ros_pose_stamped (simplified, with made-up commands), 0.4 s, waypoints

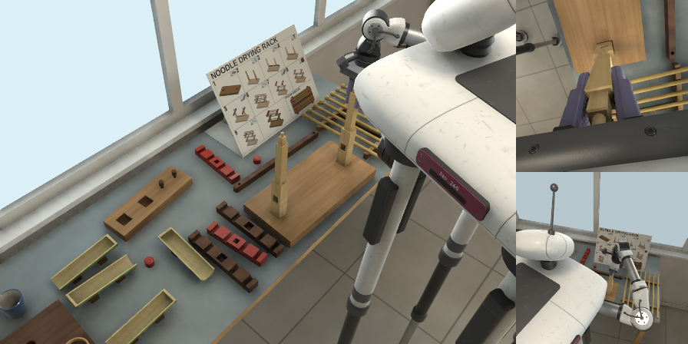R 531 -76 278, -5 16 -99, 96 29 0, 22. Base. Camera -287 663 1100, 61 -32 -72, -47 -88 0
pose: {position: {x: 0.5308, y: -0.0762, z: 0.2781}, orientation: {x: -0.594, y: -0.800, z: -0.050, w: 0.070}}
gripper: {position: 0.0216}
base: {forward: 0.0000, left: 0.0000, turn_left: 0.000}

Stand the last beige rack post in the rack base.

pose: {position: {x: 0.5306, y: -0.0761, z: 0.2784}, orientation: {x: -0.594, y: -0.800, z: -0.051, w: 0.072}}
gripper: {position: 0.0356}
base: {forward: 0.0004, left: 0.0004, turn_left: 0.000}
